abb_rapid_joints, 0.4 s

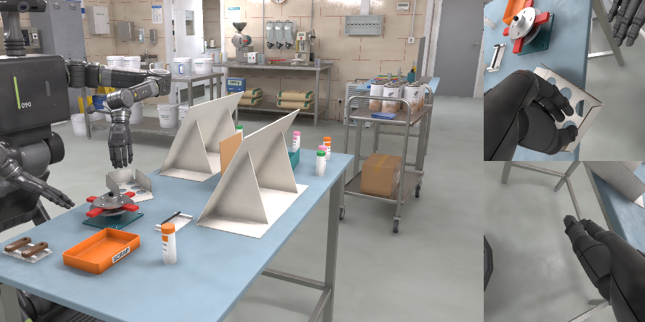R joints 35 70 -72 135 -138 47 -162, 269 -185 831, -5 -7 -100, 61 79 -9, 29, tips 55 104 74, 26 143 97, 5 153 102, -17 142 102, -40 124 84. L joints 81 44 -93 122 64 -60 33, 376 70 936, -8 10 -99, -62 77 13, 12, tips 15 -33 124, 21 -60 126, 4 -60 125, -12 -61 122, -28 -63 109. Torso joints 332. Base. Camera 1470 -910 1380, -49 82 -30, 86 52 -1
T_ROB_R: MoveAbsJ [34.7,70.0,-71.9,134.9,-137.8,47.4,-161.7], vmax, fine, tool0;
T_ROB_R: g_MoveTo 29.3;
T_ROB_R: Set_thumb [55.2,103.8,74.0];
T_ROB_R: Set_index [26.4,143.2,96.9];
T_ROB_R: Set_middle [4.7,153.2,102.3];
T_ROB_R: Set_ring [-17.0,141.7,101.6];
T_ROB_R: Set_little [-40.3,124.3,83.8];
T_ROB_L: MoveAbsJ [81.3,43.5,-92.9,122.1,63.7,-59.6,32.6], vmax, fine, tool0;
T_ROB_L: g_MoveTo 12.0;
T_ROB_L: Set_thumb [15.3,-33.2,124.2];
T_ROB_L: Set_index [21.0,-60.4,125.6];
T_ROB_L: Set_middle [4.0,-60.0,125.3];
T_ROB_L: Set_ring [-12.0,-61.2,121.7];
T_ROB_L: Set_little [-27.9,-63.0,108.8];
Set_torso [332.0];
Set_base [0.0,0.0,0.0];

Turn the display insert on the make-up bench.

T_ROB_R: MoveAbsJ [34.7,69.9,-71.9,134.8,-137.9,47.3,-161.7], vmax, fine, tool0;
T_ROB_R: g_MoveTo 29.1;
T_ROB_R: Set_thumb [55.2,103.8,73.9];
T_ROB_R: Set_index [26.5,143.1,97.0];
T_ROB_R: Set_middle [4.4,152.8,102.4];
T_ROB_R: Set_ring [-17.2,145.0,97.3];
T_ROB_R: Set_little [-40.7,124.7,83.8];
T_ROB_L: MoveAbsJ [79.7,40.8,-92.6,126.1,53.5,-69.4,56.2], vmax, fine, tool0;
T_ROB_L: Set_thumb [15.1,-33.8,124.6];
T_ROB_L: Set_index [21.0,-59.9,125.9];
T_ROB_L: Set_ring [-12.1,-61.2,121.7];
T_ROB_L: Set_little [-27.8,-62.9,108.7];
Set_base [0.0,0.1,0.0];
